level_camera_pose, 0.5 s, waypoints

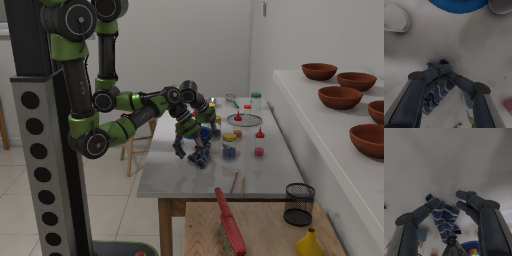R -21 668 1395, 0 100 9, -94 -3 33, 30, tips 0 -24 146, 12 23 147, -12 23 147. L 51 690 1577, 0 100 0, 98 0 22, 0, tips 0 3 141, 12 -2 143, -12 -8 145. Base. Camera 728, 0 37 93, 100 1 0
R495667599500600509406497533030t500500500i500500500m500500500 L513672644500600500598500522000t500500500i500500500m500500500 B500500500

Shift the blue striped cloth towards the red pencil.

R495668609510599513406505534029t500501500i500498500m500499500 Lt500488493i500508496m500514493
